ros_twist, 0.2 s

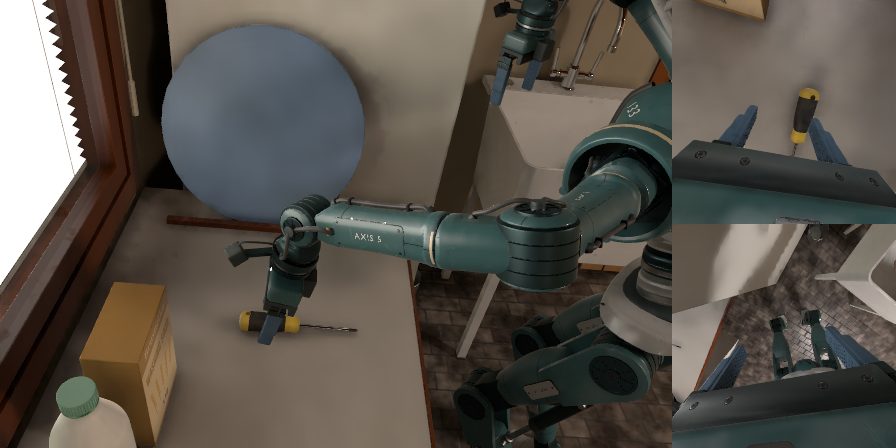R 351 36 301, 0 0 -100, 0 -100 0, 110. L 349 654 74, 17 17 -97, 71 -70 0, 72. Camera -108 1039 750, 52 -59 -62, -70 -71 10

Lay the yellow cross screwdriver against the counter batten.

right_twist: {linear: {x: 0.000, y: 0.000, z: 0.000}, angular: {x: 0.00, y: 0.00, z: 0.00}}
right_gripper: {position: 0.110}
left_twist: {linear: {x: 0.000, y: 0.000, z: 0.000}, angular: {x: 0.00, y: 0.00, z: 0.00}}
left_gripper: {position: 0.072}
